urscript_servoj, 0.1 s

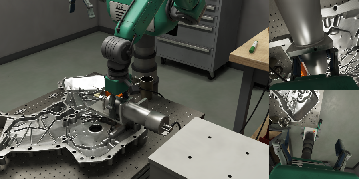R joints 125 11 83 95 124 88 -99, 402 5 304, 0 0 -100, 0 -100 0, 116. L joints 131 17 0 80 -15 -50 -88, 591 424 103, 1 1 -100, 100 8 1, 46. Torso joints 219. Camera 1194 1076 669, -63 -61 -48, -70 72 0
servoj([2.1876, 0.1920, 1.4560, 1.6575, 2.1712, 1.5366, -1.7221]) # right
rq_move(0) # right
servoj([2.2829, 0.2934, 0.0052, 1.3922, -0.2663, -0.8694, -1.5407]) # left
rq_move(153) # left
set_torso([0.219])

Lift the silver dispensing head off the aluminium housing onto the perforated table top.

servoj([2.1881, 0.1947, 1.4561, 1.6625, 2.1704, 1.5345, -1.7202]) # right
servoj([2.3421, 0.2883, 0.0059, 1.3707, -0.2629, -0.9586, -1.5435]) # left
rq_move(172) # left
